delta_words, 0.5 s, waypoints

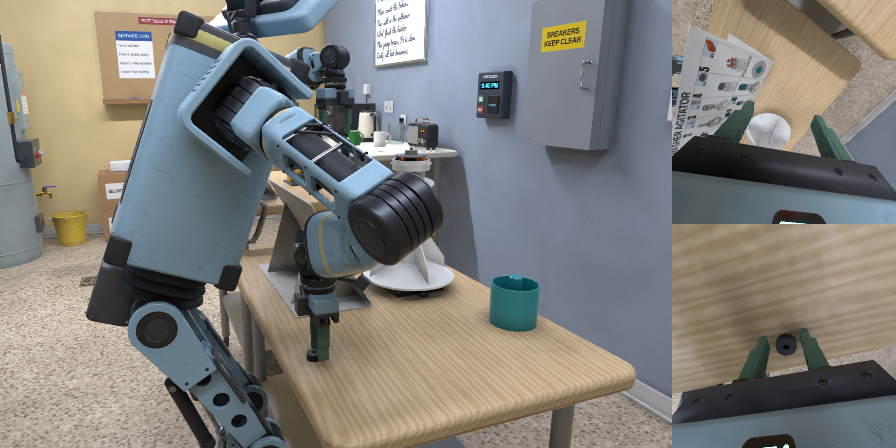R -36 472 920, 0 100 0, 29 0 -96, 43. L -2 94 1574, 0 100 0, 78 0 62, 80. Base. Camera 494, 0 24 97, 100 1 0

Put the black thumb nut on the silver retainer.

R left 11 down 6 near 3 cw 2 open 3 L tipnear 1 B500501500
